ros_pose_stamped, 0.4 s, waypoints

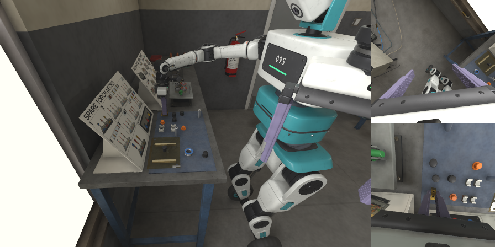R 541 -306 29, 0 0 -100, 14 99 0, 16. L 306 378 323, 0 0 -100, 76 -65 0, 128. Base. Camera 532 523 542, -11 -80 -59, -99 13 1
right_pose: {position: {x: 0.5411, y: -0.3061, z: 0.0286}, orientation: {x: -0.068, y: -0.998, z: 0.002, w: 0.001}}
right_gripper: {position: 0.0157}
left_pose: {position: {x: 0.3063, y: 0.3776, z: 0.3227}, orientation: {x: -0.909, y: -0.417, z: -0.001, w: 0.001}}
left_gripper: {position: 0.1280}
base: {forward: 0.0000, left: 0.0000, turn_left: 0.000}

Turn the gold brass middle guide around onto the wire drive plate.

right_pose: {position: {x: 0.5412, y: -0.3059, z: 0.0335}, orientation: {x: -0.067, y: -0.998, z: 0.001, w: 0.001}}
right_gripper: {position: 0.0095}
